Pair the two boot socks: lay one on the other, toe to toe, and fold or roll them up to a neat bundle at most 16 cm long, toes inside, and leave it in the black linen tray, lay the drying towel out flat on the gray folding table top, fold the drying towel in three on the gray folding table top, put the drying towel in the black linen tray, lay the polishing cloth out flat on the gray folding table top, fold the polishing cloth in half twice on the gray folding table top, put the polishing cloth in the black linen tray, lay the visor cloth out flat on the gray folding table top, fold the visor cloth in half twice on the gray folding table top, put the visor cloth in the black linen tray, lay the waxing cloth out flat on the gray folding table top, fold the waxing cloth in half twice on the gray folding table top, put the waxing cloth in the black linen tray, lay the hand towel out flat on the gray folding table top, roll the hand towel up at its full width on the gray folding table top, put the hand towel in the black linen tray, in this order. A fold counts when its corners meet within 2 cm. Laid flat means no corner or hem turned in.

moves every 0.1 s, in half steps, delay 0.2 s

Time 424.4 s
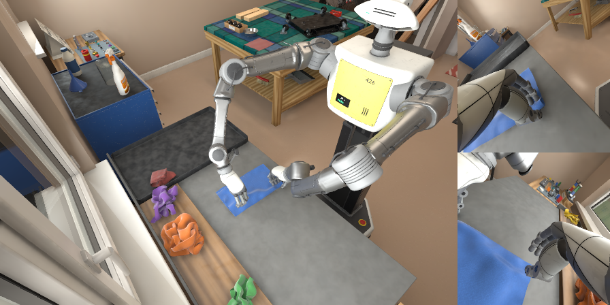C547 R493748415498600499556500417031t515527634i525574636m506574635r489575632e495640496 L543761444498600501559502420020t516467635i525432635m506431636r488431631e580649370

hold
Li500499500
Lt500497500i499500500m501502500
Lt501494500i499504500m501505500r500504500
Lt501494499m500506499
Lt501494499i500504500m500506499r500504500
Lt501495500i500505500m500506500r500504500
Lr500504500
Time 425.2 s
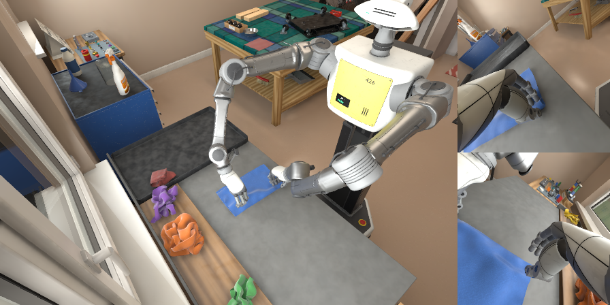C547 R493748415498600499556500417031t515527634i525574636m506574635r489575632e495640496 L543761444498600501559502420012t516463635i525434635m507435636r488434631e580649370

L504502501t500497500i500505500m500505500r500504500
Lt501495500i500505500m500506500r500504500
Li500506500m500506500r500504500
Lt501494500i500506500m500506500r500504500
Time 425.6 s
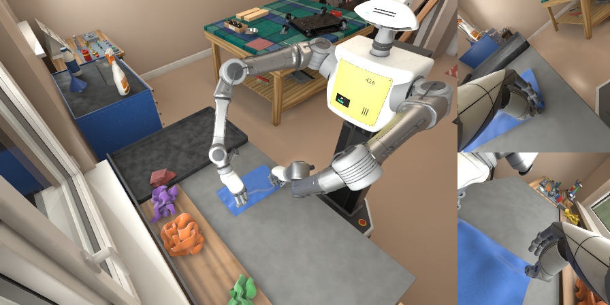C547 R493748415498600499556500417031t515527634i525574636m506574635r489575632e495640496 L543761444498600501559502420003t517459635i525438636m507440636r488438631e580649370

Li500507499m500502499r500504500
Lt501495499i500504499m500503499r500505500
L503502500t501491497i499505498m500504498r500505500
Lt502487495i498506497m499505498r500504500
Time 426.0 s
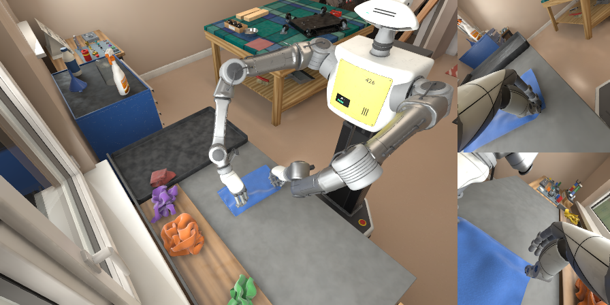C547 R493748415498600499556500417031t515527634i525574636m506574635r489575632e495640496 L543761444497600501559502420000t517456636i525444636m507445636r488443631e580649370

Lt502486495m499505498
Lt501487496
Lt501487496
Lt501487496
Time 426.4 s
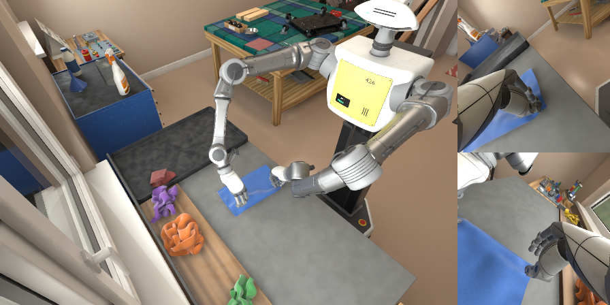C547 R493748415498600499556500417031t515527634i525574636m506574635r489575632e495640496 L543761444498600501559502420000t518455635i524448635m506449635r488448631e580649370

Lt501487495
Lt502486495i499505498m500502499
Lt502480492i498508496m500504498
Lt503477491i498510496m500505498
Lt503477491
Lt503478491
Lt502478491
Lt502478491i496510496
Lt502478491
L502494501t502479492
L502488501t502479491
L502480501t502479492m500503498
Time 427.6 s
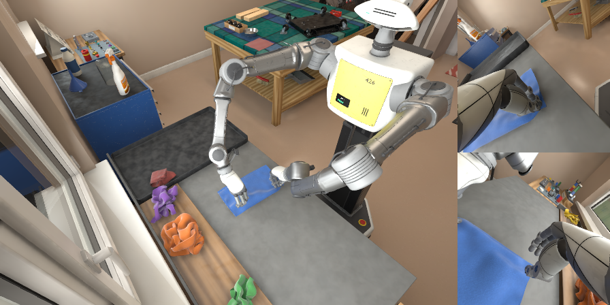C547 R493748415498600499556500417031t515527634i525574636m506574635r489575632e495640496 L543761444498600501559502419000t518451634i526447635m506451634r488448631e580649370

L500474500t502479492
L500470500t502479492
L500468500t502479492i496512495
L498468499t502479492
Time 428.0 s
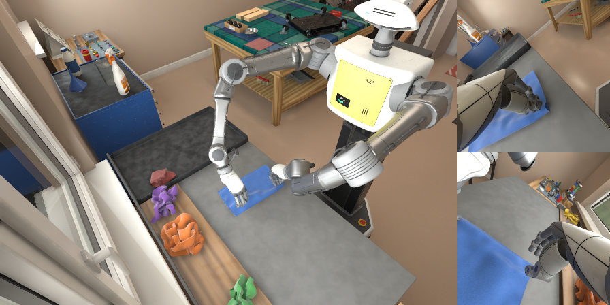C547 R493748415498600499556500417031t515527634i525574636m506574635r489575632e495640496 L543757444498600501559502420000t518450635i526446636m507452634r488448631e580646370

L500470500t502479492
L498470499t499504500i498500499m500494501r500496500
L498470499500498500500
L498470499
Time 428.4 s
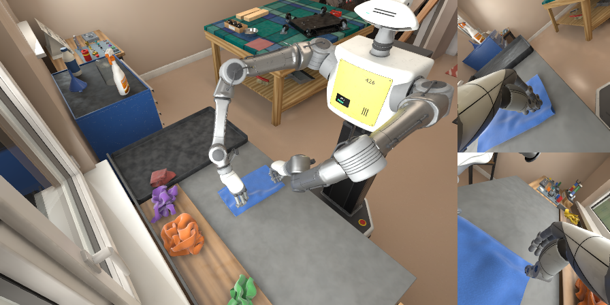C547 R493748415498600499556500417031t515527634i525574636m506574635r489575632e495640496 L542751444498600501559502420000t519449635i527445636m507451634r488448631e580640370

L497470498500498500500
L495470497500498500500t501491496i498507497m500500501
L494470498500498500500t501489495i498508497m500501500
L495470497t501488495i498509497
